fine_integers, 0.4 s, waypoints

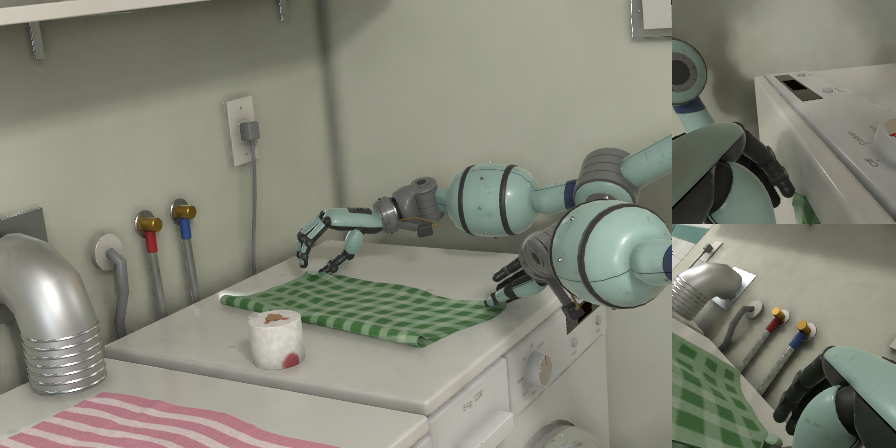R 656 -685 24, 64 -5 -77, 77 2 64, 20, tips 15 30 124, 21 66 125, 4 63 125, -12 63 121. L 433 -385 23, 54 -64 -54, 78 63 3, 26, tips 15 -27 124, 21 -67 125, 3 -68 125, -13 -66 122. Camera 893 966 501, -16 -96 -24, -98 19 -10
65603,-68464,2442,18046,17979,5985,2025,1490,2957,12367,2084,6644,12495,444,6320,12526,-1239,6288,12139,43290,-38501,2311,9595,19648,-4826,2601,1492,-2655,12418,2122,-6748,12517,349,-6765,12550,-1262,-6645,12177

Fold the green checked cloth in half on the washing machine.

65011,-68954,2546,17989,18044,6016,2351,1489,2728,12473,2112,6643,12517,361,6582,12567,-1269,6571,12150,41208,-38050,3997,9591,19732,-4752,2470,1494,-2698,12397,2061,-6702,12524,424,-6673,12518,-1258,-6672,12173
